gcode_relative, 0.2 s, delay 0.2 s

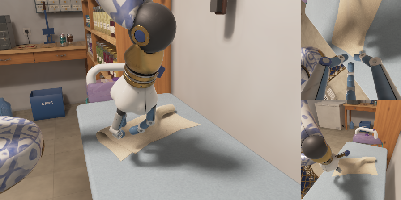R 421 -118 952, -10 48 -87, 18 -85 -49, 16, tips 0 -16 146, 14 8 146, -14 8 146. Camera 313 -623 1195, 30 90 -33, 95 -32 -3

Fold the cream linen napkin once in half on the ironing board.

G91 G1 X29.0 Y28.1 Z-0.3 A-1.7 B-0.3 C1.5 S17.0
